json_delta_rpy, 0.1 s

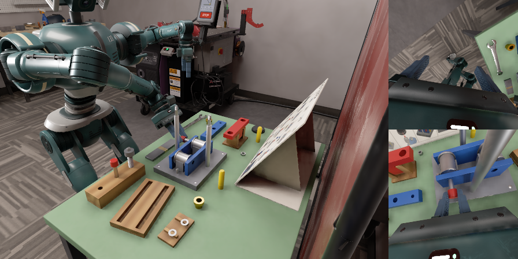R 448 52 58, 67 0 -74, 0 -100 0, 21. L 210 430 181, 0 0 -100, 71 -71 0, 110. Base. Camera 897 -572 522, -47 74 -49, 84 54 1

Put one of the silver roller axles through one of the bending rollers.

{"right": {"position": {"x": 0.6, "y": -0.1, "z": 0.0}, "grip": 0.00}}
